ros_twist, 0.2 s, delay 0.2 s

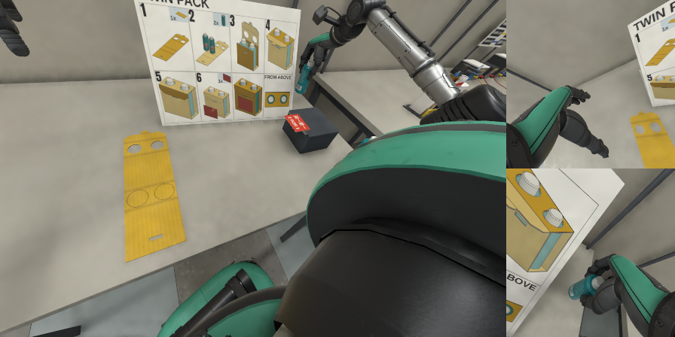R 495 -644 113, 0 0 -100, 89 -45 0, 31, tips 16 23 124, 25 69 125, 6 69 125, -10 40 60, -21 39 55. L 570 -6 245, 0 0 -100, -100 0 0, 96, tips 15 12 123, 21 -106 124, 4 -106 125, -13 -107 122, -28 -104 102. Base. Head -41 43. Camera 166 -55 362, 37 -48 -80, -64 -75 16

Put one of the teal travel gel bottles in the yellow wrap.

right_twist: {linear: {x: 0.005, y: -0.005, z: 0.175}, angular: {x: 0.00, y: 0.00, z: 0.00}}
right_gripper: {position: 0.017}
right_thumb: {thumb_x: 0.000, thumb_y: 0.000, thumb_z: 0.000}
right_index: {index_x: 0.000, index_y: 0.000, index_z: 0.000}
right_middle: {middle_x: 0.000, middle_y: 0.000, middle_z: 0.000}
right_ring: {ring_x: 0.000, ring_y: 0.000, ring_z: 0.000}
right_little: {little_x: 0.000, little_y: 0.000, little_z: 0.000}
left_twist: {linear: {x: 0.000, y: 0.000, z: 0.000}, angular: {x: 0.00, y: 0.00, z: 0.00}}
left_gripper: {position: 0.096}
left_thumb: {thumb_x: 0.000, thumb_y: 0.000, thumb_z: 0.000}
left_index: {index_x: 0.000, index_y: 0.000, index_z: 0.000}
left_middle: {middle_x: 0.000, middle_y: 0.000, middle_z: 0.000}
left_ring: {ring_x: 0.000, ring_y: 0.000, ring_z: 0.000}
left_little: {little_x: 0.000, little_y: 0.000, little_z: 0.000}
cmd_vel: {linear: {x: 0.000, y: 0.000}, angular: {z: 0.00}}
head: {pan: 0.00, tilt: 0.00}
